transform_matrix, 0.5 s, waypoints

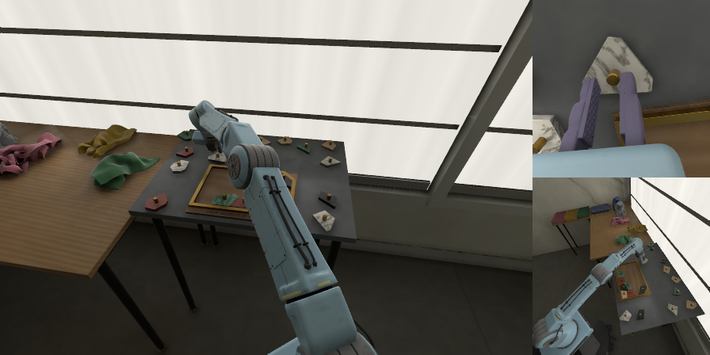R 835 -68 889, 33 -23 -91, -59 -81 -1, 21. Base. Head -27 40. Camera 15 146 1445, 68 -35 -64, -45 -89 0
matrix: 0.736 -0.591 0.331 0.835 -0.543 -0.807 -0.234 -0.068 0.405 -0.008 -0.914 0.889; gripper: 0.021
base: 0.000 0.000 0.000
head: -0.470 0.698

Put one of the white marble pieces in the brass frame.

matrix: 0.733 -0.593 0.334 0.837 -0.544 -0.805 -0.236 -0.067 0.409 -0.008 -0.913 0.869; gripper: 0.008
